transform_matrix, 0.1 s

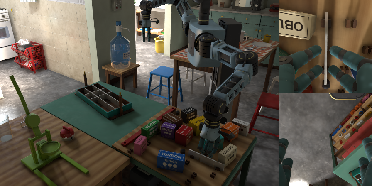R 384 -260 305, 0 0 -100, 0 100 0, 112, tips 19 -66 131, 19 66 131, -19 66 131, -19 -66 131. L 157 713 78, 0 0 -100, 64 77 0, 12, tips 18 14 130, 19 -14 130, -19 -13 129, -19 13 129. Base. Camera 432 1554 779, 1 -89 -45, -100 0 -2
right matrix: -1.000 0.000 -0.002 0.384 0.000 1.000 0.000 -0.260 0.002 0.000 -1.000 0.305; gripper: 0.112; thumb: 0.019 -0.066 0.131; index: 0.019 0.066 0.131; middle: -0.019 0.066 0.131; ring: -0.019 -0.066 0.131
left matrix: -0.767 0.641 0.001 0.157 0.641 0.767 -0.005 0.713 -0.004 -0.003 -1.000 0.078; gripper: 0.012; thumb: 0.018 0.014 0.130; index: 0.019 -0.014 0.130; middle: -0.019 -0.013 0.129; ring: -0.019 0.013 0.129
base: 0.000 0.000 0.000

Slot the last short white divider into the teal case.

right matrix: -1.000 0.000 -0.002 0.384 0.000 1.000 -0.001 -0.259 0.002 -0.001 -1.000 0.305
left matrix: -0.767 0.642 0.003 0.157 0.642 0.767 -0.003 0.713 -0.004 -0.001 -1.000 0.049; gripper: 0.017; thumb: 0.018 0.016 0.132; index: 0.019 -0.017 0.131; middle: -0.019 -0.017 0.131; ring: -0.019 0.016 0.131
